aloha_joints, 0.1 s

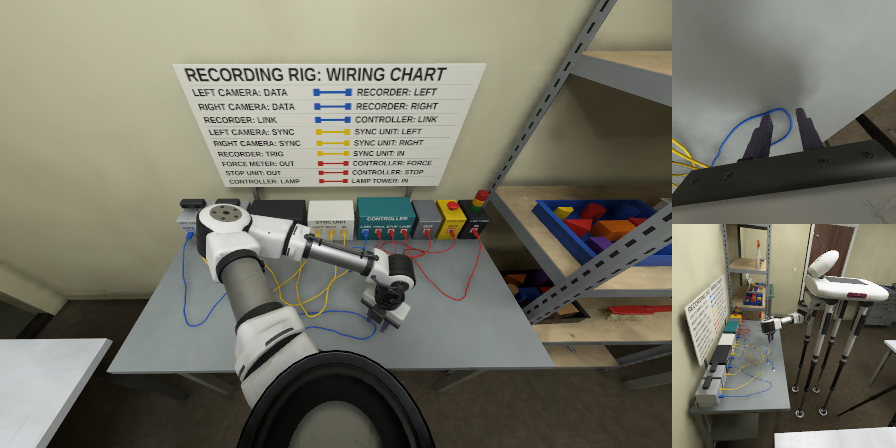R joints -41 92 112 138 -81 -79 -58, 492 -115 31, -10 9 -99, -63 -77 -1, 33. Torso joints 681. Base. Head 0 46. Camera 251 0 674, 70 0 -72, 0 -100 0
[-0.709, 1.603, 1.953, 2.408, -1.415, -1.371, -1.017, 0.30, 0.681, 0.000, 0.000, 0.000, 0.000, 0.798]

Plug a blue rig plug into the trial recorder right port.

[-0.796, 1.650, 1.861, 2.431, -1.514, -1.398, -1.027, 0.30, 0.681, 0.000, 0.000, 0.000, 0.002, 0.798]
